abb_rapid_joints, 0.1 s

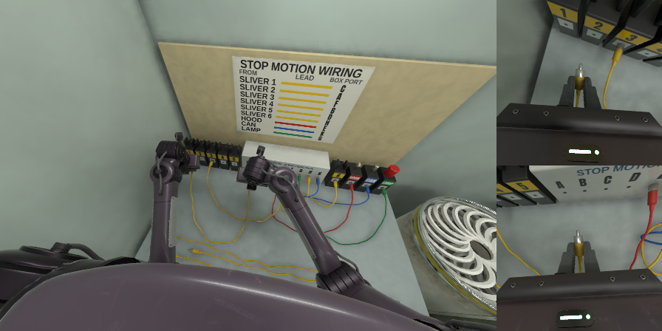R joints 18 -2 -36 97 -41 -89 77, 488 66 111, 40 13 -91, 4 -99 -12, 13. L joints 3 -1 16 110 -10 -91 5, 511 331 103, 36 8 -93, 21 -98 0, 13. Torso joints 826. Base. Head 10 52. Camera 129 15 680, 60 11 -79, 17 -98 0
T_ROB_R: MoveAbsJ [17.5,-2.4,-35.7,97.2,-41.4,-88.9,77.1], vmax, fine, tool0;
T_ROB_R: g_MoveTo 13.1;
T_ROB_L: MoveAbsJ [2.9,-0.9,16.5,110.2,-9.8,-90.8,5.2], vmax, fine, tool0;
T_ROB_L: g_MoveTo 13.1;
Set_torso [825.7];
Set_base [0.0,0.0,0.0];
Set_head [10.0,51.9];

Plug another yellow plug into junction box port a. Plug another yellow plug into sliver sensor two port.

T_ROB_R: MoveAbsJ [21.5,-5.7,-36.3,90.4,-43.6,-86.6,74.9], vmax, fine, tool0;
T_ROB_R: g_MoveTo 0.1;
T_ROB_L: MoveAbsJ [7.7,-2.4,19.5,104.1,-12.9,-92.0,-0.9], vmax, fine, tool0;
T_ROB_L: g_MoveTo 0.1;
